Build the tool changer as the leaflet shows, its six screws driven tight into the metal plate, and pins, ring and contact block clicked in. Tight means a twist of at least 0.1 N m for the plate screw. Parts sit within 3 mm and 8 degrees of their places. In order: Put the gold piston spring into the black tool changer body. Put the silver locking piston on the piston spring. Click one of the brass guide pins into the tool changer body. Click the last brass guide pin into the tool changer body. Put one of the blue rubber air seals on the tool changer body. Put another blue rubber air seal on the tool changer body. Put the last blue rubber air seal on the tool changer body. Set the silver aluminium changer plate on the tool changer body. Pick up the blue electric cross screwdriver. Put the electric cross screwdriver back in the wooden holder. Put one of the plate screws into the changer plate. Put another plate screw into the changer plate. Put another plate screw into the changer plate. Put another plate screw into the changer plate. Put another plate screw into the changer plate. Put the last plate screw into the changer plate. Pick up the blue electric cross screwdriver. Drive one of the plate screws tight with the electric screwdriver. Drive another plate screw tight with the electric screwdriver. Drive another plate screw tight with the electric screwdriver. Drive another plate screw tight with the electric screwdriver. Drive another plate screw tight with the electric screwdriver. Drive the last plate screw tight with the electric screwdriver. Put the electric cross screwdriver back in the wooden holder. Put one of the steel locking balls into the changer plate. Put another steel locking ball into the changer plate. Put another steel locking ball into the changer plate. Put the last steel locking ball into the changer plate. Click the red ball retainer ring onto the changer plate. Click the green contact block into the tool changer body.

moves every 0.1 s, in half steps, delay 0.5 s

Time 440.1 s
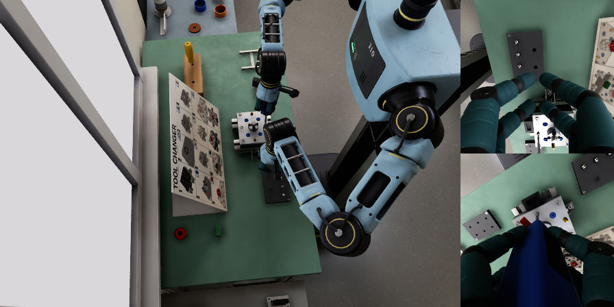C566 R524754407500600499462499408019t520483629i519518630m481517630r481483630e534708481 L530764355500600496400500502003t519510631i519490631m481491631r481510631e561700287

R502498501
hold
hold
hold
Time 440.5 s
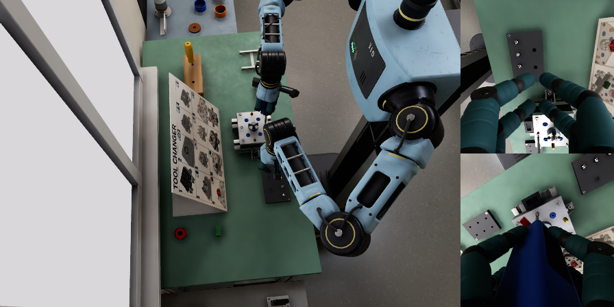C566 R524754407500600499462499408019t520483629i519518630m481517630r481483630e534708481 L530764355500600496400501502003t519510631i519490631m481491631r481510631e561700287

hold
hold
R504502501
R503504502
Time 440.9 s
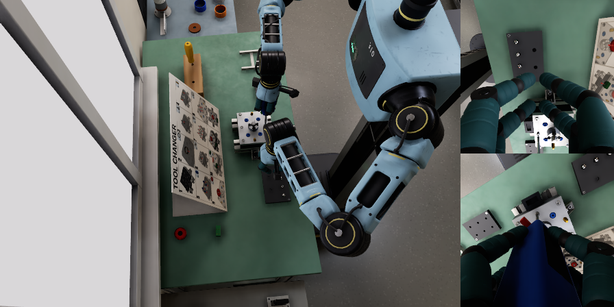C566 R524754407500600499462499408019t520483629i519518630m481517630r481483630e534708481 L530764355500600496400501502003t519510631i519490631m481491631r481510631e561700287

R502506501
R502506501
hold
hold
hold
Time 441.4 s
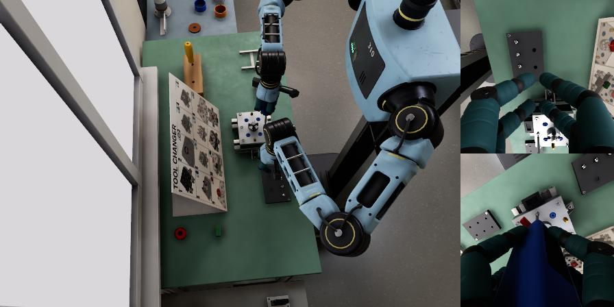C566 R524754407500600499462499408019t520483629i519518630m481517630r481483630e534708481 L530764355500600496400501502003t519510631i519490631m481491631r481510631e561700287

R502506501
hold
hold
R503506502
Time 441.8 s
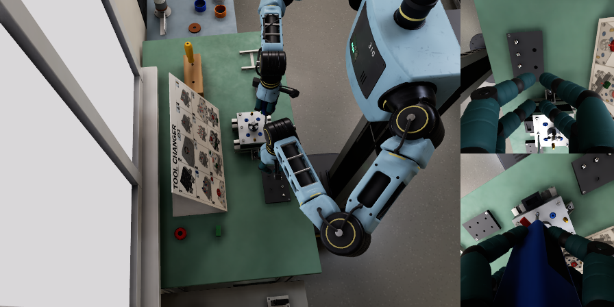C566 R524755407500600499462499408018t520483629i519518630m481517630r481483630e534708481 L530764355500600496400501502003t519510631i519490631m481491631r481510631e561700287

hold
hold
R502506501
hold
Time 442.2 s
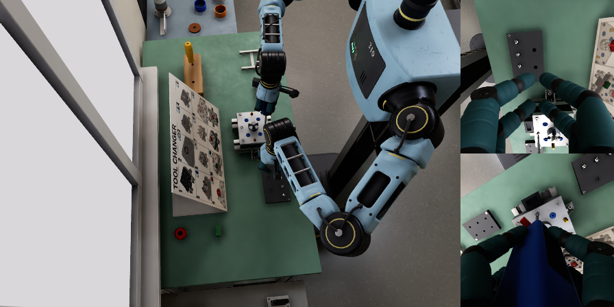C566 R524755407500600499462499408018t520483629i519518630m481517630r481483630e534708481 L530764355500600496400500502003t519510631i519490631m481491631r481510631e561700287

R502506501
hold
hold
hold
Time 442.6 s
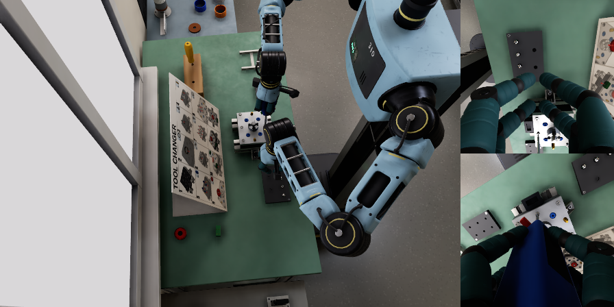C566 R524755407500600499462499408018t520483629i519518630m481517630r481483630e534708481 L530764355500600496400501502003t519510631i519490631m481491631r481510631e561700287

hold
R503506502
hold
hold
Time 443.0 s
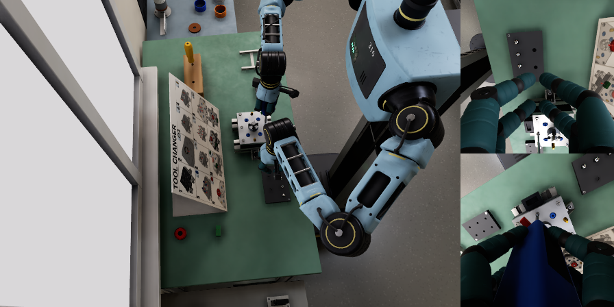C566 R524755407500600499462499408018t520483629i519518630m481517630r481483630e534708481 L530764355500600496400500502003t519510631i519490631m481491631r481510631e561700287

R502506501
hold
R502506501
hold
